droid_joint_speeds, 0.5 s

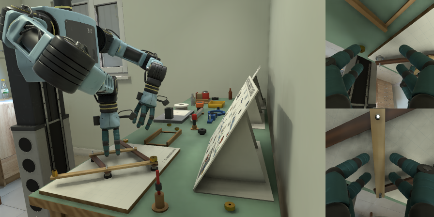R joints 67 35 -112 133 -129 83 -9, 235 -95 34, 1 -6 -100, 41 -91 6, 30, tips 19 -23 131, 19 23 131, -19 23 131, -19 -23 131. L joints 57 46 -85 121 -98 80 14, 284 88 78, -32 -20 -93, 53 -85 0, 60, tips 19 38 131, 19 -38 131, -19 -37 132, -19 38 131. Torso joints 737. Base. Camera 585 -805 326, -22 96 -20, 98 21 -5

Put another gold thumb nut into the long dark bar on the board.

[0.17, 0.08, 0.19, 0.16, 0.28, 0.13, -0.04, 0.70, 0.000, -0.003, 0.000, 0.000, 0.002, 0.000, 0.000, 0.002, 0.000, 0.000, -0.004, 0.000, 0.00, 0.00, 0.00, 0.00, 0.00, 0.00, 0.00, 0.46, 0.000, 0.000, 0.000, 0.000, 0.000, 0.000, 0.000, 0.000, 0.000, 0.000, 0.000, 0.000, 0.000, 0.000, 0.000, 0.000]
